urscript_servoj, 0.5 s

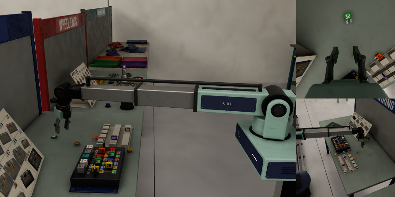R joints 13 88 238 239 -9 -76 29, 1002 -252 947, 17 -20 -97, -65 -76 4, 43. Torso joints 710. Base. Camera 556 1092 1578, 0 -95 -32, -100 -1 2
servoj([0.2226, 1.5358, 0.238, 0.239, -0.1634, -1.3256, 0.4980])
rq_move(141)
set_torso([0.710])
set_base([0.000, 0.000, 0.0000])

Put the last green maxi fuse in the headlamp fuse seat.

servoj([0.3108, 1.4945, 0.280, 0.281, -0.0239, -1.2341, 0.0854])
